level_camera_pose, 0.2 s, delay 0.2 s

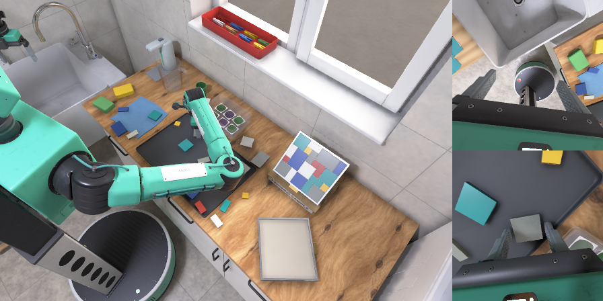R -127 1038 819, 0 100 -1, -1 1 100, 60. L -855 762 976, 0 100 0, 100 0 9, 110. Base. Camera 1065, 0 83 56, 100 0 0
R468759455500600499499501600060 L286691494500600500600500509110 B500500500

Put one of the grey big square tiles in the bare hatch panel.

R468761455500600500499500600060
